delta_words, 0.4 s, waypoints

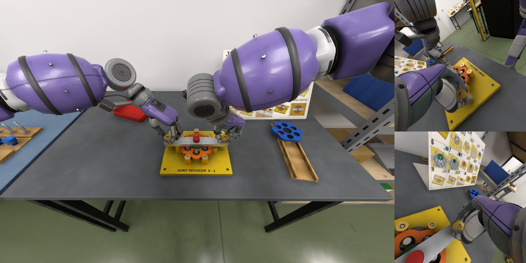R 95 335 305, 0 100 -1, 86 0 50, 19, tips 17 29 124, 24 64 125, 3 61 124, -10 40 63. L -102 335 308, -1 100 0, -99 -1 17, 17, tips 9 -31 123, 30 -59 123, 11 -66 124, -10 -41 60. Base. Head 0 45. Camera 416, 0 71 71, 100 0 0

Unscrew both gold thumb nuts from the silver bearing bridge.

R right 1 up 1 away 1 tipaway 1 ccw 40 close 14t501535485i497484494m502486493r500500496 L right 2 up 1 near 1 ccw 41 tipright 1 close 11t514472489i492507498m495513496r500498495 B500500500 E501500
